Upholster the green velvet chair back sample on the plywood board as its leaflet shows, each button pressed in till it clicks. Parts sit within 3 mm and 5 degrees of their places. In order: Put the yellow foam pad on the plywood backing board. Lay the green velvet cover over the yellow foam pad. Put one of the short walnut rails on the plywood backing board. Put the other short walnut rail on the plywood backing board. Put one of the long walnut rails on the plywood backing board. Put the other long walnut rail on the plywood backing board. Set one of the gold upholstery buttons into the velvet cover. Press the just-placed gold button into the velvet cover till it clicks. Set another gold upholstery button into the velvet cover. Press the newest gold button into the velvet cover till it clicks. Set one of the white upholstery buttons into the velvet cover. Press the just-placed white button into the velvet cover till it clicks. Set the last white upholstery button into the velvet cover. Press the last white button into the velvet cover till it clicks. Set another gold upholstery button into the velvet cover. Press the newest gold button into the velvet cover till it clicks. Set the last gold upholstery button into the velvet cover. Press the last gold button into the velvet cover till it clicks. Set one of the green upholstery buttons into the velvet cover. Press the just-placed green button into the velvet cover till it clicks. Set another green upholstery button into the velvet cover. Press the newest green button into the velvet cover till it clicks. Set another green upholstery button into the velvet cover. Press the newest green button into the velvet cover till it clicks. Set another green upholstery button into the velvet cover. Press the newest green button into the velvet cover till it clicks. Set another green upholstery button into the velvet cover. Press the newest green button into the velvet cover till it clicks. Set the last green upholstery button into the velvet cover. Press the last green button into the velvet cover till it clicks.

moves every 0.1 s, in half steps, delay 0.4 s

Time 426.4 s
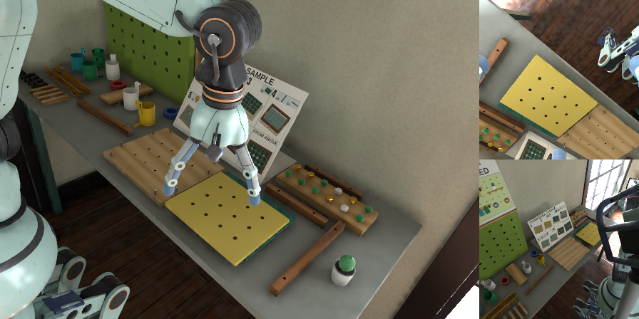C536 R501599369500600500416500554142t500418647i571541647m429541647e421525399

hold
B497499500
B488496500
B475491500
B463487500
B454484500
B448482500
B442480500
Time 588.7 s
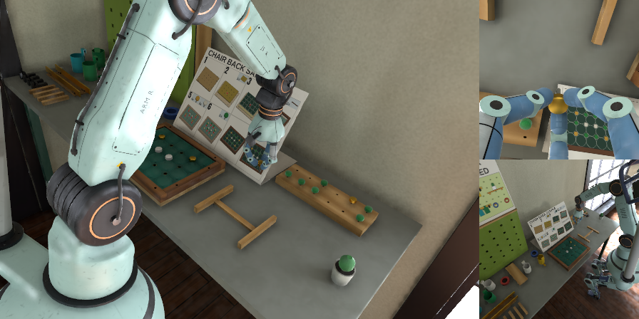C536 R526645448501600500451500587014t500485646i512507646m486508647e479529397

R398498522500498502500
R398502522
R396502526500498502500
R398500526
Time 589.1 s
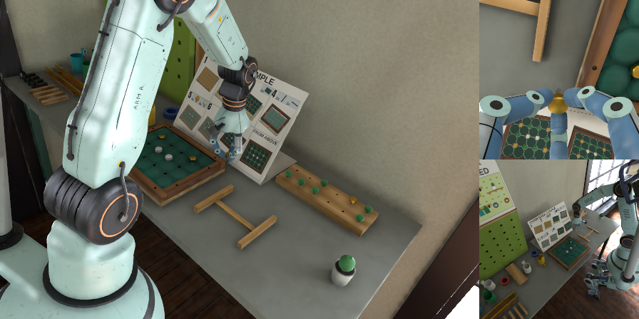C536 R504644454501600500450500587014t500485646i512507646m486508647e471526395

R398498526500498502500
R400498526
R400500526500498502500
R398500528
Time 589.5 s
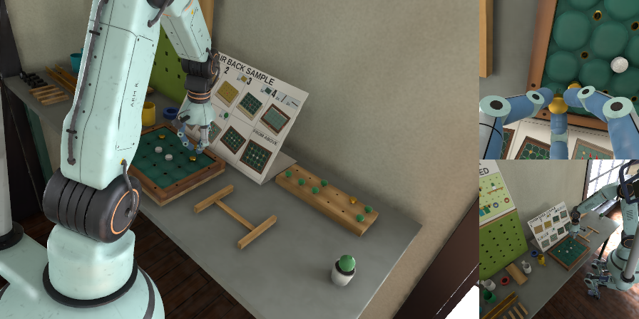C536 R481645459501600500449501586014t500485646i512507646m486508647e466524395

R397500530502498502500
R395502532
R410512528500498502500
R440532521
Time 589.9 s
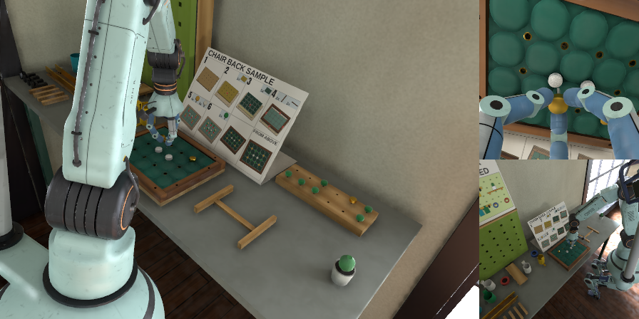C536 R459644464501600500448501585014t500485646i512507646m486508647e461525399

R468534513
R488518506
R498504500t500510495i487494493m515491492
Rt500508496i489495494m512493493
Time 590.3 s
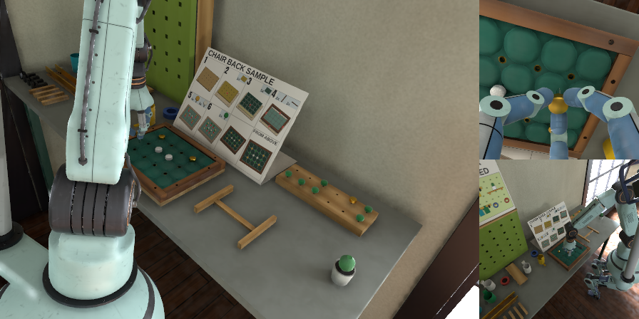C536 R440647470501600500447501585014t500485646i512507646m486508647e456528406

hold
R500504500
R500514498
R500522496
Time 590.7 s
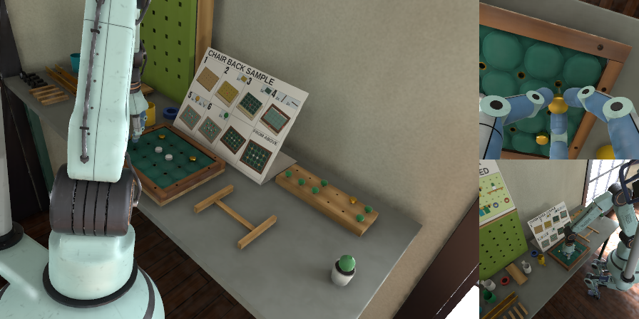C536 R439650471500600500447500585015t500485646i512507646m486508647e455529408

R500526496
R500528498
R502526500
R502520500
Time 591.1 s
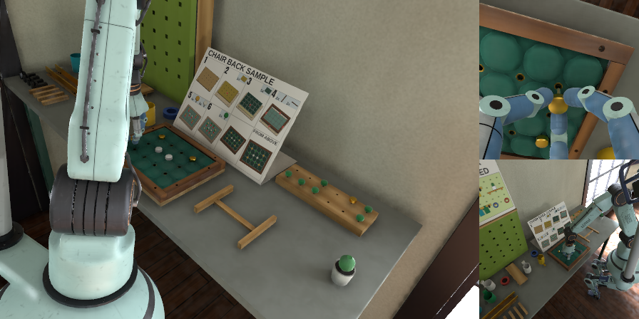C536 R439652470500600500447500585015t500484646i512507646m485508646e455530409

R502510500
hold
hold
R500502500t500506497i491496496m510494495
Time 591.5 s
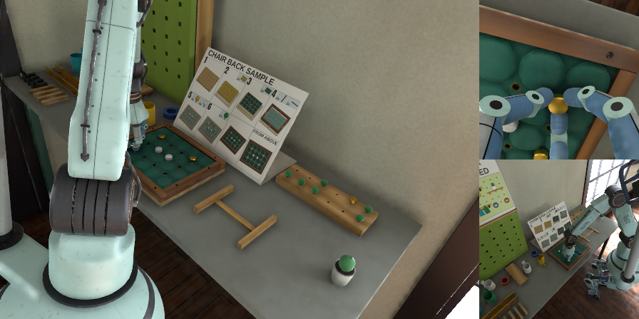C536 R439658470500600500447500585015t500484646i512507646m485508646e455532412

Rt500501500i499499500m502499500
R500500500t500498501i502501501m498502501
Rt500496500i504502500m496502500
Rt500494500i505503499m495502499
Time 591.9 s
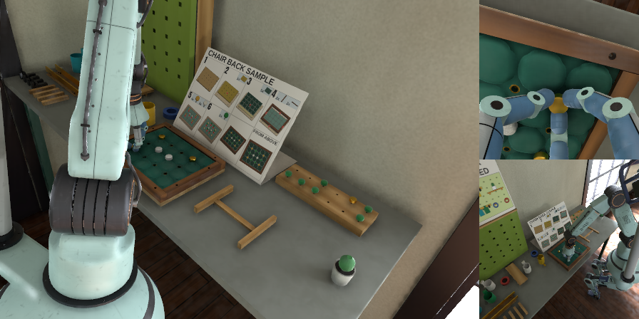C536 R439658470500600500447500585012t500486645i511506646m487507646e455532413

hold
Rt500495501i503502500m498501500
Ri503501501
R500498500t500495501i502501501
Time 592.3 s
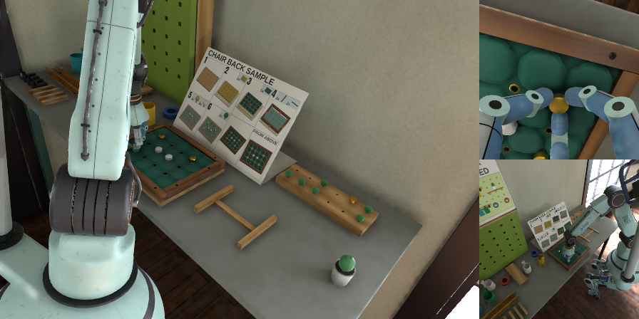C536 R439658470500600500447500585019t500483645i514508646m483510646e455532413

R498488504
R494478510t500496502i501501501
R490484520t500500501i502501500
R488498524
R490510518
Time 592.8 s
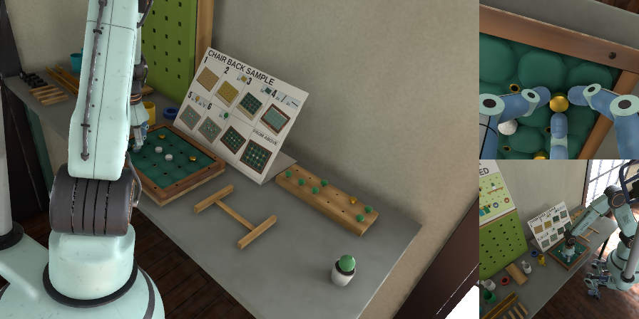C536 R439658470500600500447500585026t500479646i517510646m481511646e455532412

R496516508
R500512502
hold
hold
